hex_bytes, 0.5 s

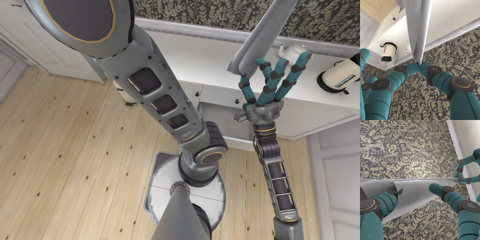R 284 446 402, -28 -53 80, 18 -85 -50, 42, tips 0 -36 232, 37 164 206, 0 34 235, -37 164 206. L 315 143 503, 37 87 33, -67 0 74, 0, tips 0 13 232, 37 -124 232, 0 -14 236, -37 -124 232. Camera 1739, 0 93 37, 100 0 0

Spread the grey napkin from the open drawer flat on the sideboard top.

800800800800800800CAB800800800800800800800800800800800800800800800800800800FFA800800800800800800800800800800800800
